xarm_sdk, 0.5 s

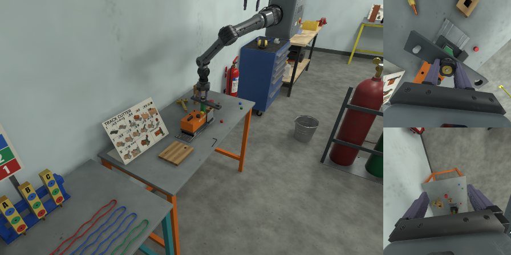R 340 -218 728, 0 0 -100, -100 0 0, 94. L 363 503 216, 0 0 -100, -91 -41 0, 36. Base. Camera -467 1916 1079, 45 -68 -57, -84 -55 -1
right.set_servo_cartesian([340.3, -218.4, 728.0, -179.8, 0.0, -90.1])
right.set_gripper_position(850)
left.set_servo_cartesian([362.6, 503.0, 216.0, -179.9, 0.0, -66.1])
left.set_gripper_position(327)
base.move(0.0, 0.0, 0.0)

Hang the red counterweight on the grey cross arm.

right.set_servo_cartesian([340.3, -218.4, 727.7, -179.9, 0.0, -90.1])
left.set_servo_cartesian([362.6, 503.0, 217.1, -179.9, 0.0, -77.5])
left.set_gripper_position(459)
base.move(0.2, -0.1, 0.0)
